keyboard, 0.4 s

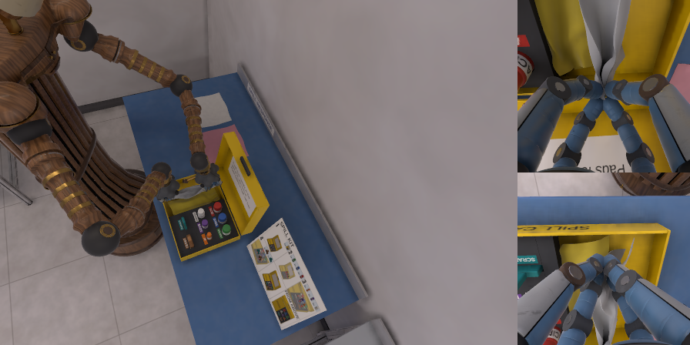R -296 1461 666, -6 100 5, 37 -2 93, 6, tips 0 -10 183, 9 1 183, 0 15 181, -11 0 184. L -80 1466 761, 17 98 14, -92 10 38, 9, tips 0 16 177, 15 0 177, -1 -12 176, -11 -1 175. Base. Camera 2392, 10 86 49, 99 -11 0

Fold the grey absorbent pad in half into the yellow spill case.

R> a21 r42 w36 k2 l2 x6 L> a20 r40 w36 k3 l1 x9
